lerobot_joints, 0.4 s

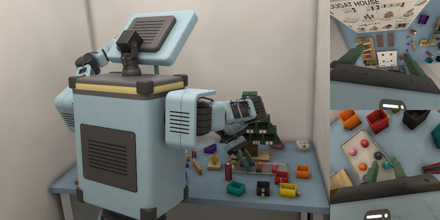R joints 88 15 -115 71 -104 101 -20, 468 -240 47, -13 -66 -74, -98 18 0, 38. L joints 120 44 -88 82 -76 110 -139, 480 296 414, 0 0 -100, 0 -100 0, 110. Torso joints 519. Base. Camera -937 -794 765, 78 55 -28, 55 -83 -8
{"right_j1.pos": 87.9, "right_j2.pos": 15.4, "right_j3.pos": -114.8, "right_j4.pos": 71.1, "right_j5.pos": -104.3, "right_j6.pos": 101.4, "right_j7.pos": -19.7, "right_grip.pos": 35, "left_j1.pos": 119.5, "left_j2.pos": 43.8, "left_j3.pos": -88.1, "left_j4.pos": 81.5, "left_j5.pos": -75.7, "left_j6.pos": 109.5, "left_j7.pos": -139.4, "left_grip.pos": 100, "t1.pos": 519.4, "forward.pos": 0.0, "left.pos": 0.0, "turn_left.pos": 0.0}

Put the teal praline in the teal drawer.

{"right_j1.pos": 86.3, "right_j2.pos": 15.0, "right_j3.pos": -115.4, "right_j4.pos": 69.6, "right_j5.pos": -105.3, "right_j6.pos": 99.8, "right_j7.pos": -19.9, "right_grip.pos": 35, "left_j1.pos": 119.6, "left_j2.pos": 43.8, "left_j3.pos": -88.1, "left_j4.pos": 81.5, "left_j5.pos": -75.7, "left_j6.pos": 109.5, "left_j7.pos": -139.4, "left_grip.pos": 100, "t1.pos": 519.4, "forward.pos": 0.2, "left.pos": 0.0, "turn_left.pos": 0.0}
